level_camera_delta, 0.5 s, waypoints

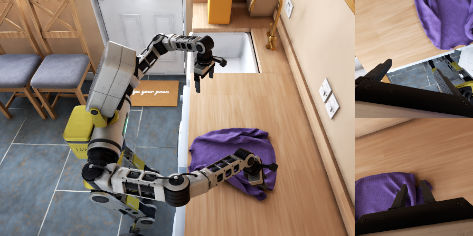R 322 1016 484, 53 85 -6, -10 0 -99, 34. L 94 845 915, 4 100 -3, -57 0 -82, 110. Base. Camera 1998, -3 77 64, 100 4 0

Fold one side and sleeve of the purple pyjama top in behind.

R514519497500503488500 L500500500 B500500500
